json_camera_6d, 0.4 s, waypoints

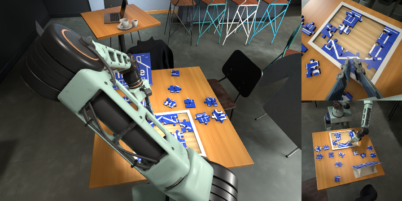R -1 74 729, 34 77 54, -55 63 -55, 11. Base. Camera 663, 0 -65 -76
{"arm": {"position": [-0.001, 0.074, 0.729], "rotation": [0.761, 0.117, -0.638, -0.553, 0.630, -0.545], "gripper": 0.011}, "base": [0.000, 0.000, 0.000]}

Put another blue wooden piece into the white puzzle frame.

{"arm": {"position": [-0.001, 0.081, 0.738], "rotation": [0.757, 0.121, -0.642, -0.560, 0.626, -0.542], "gripper": 0.000}, "base": [0.000, 0.000, 0.000]}
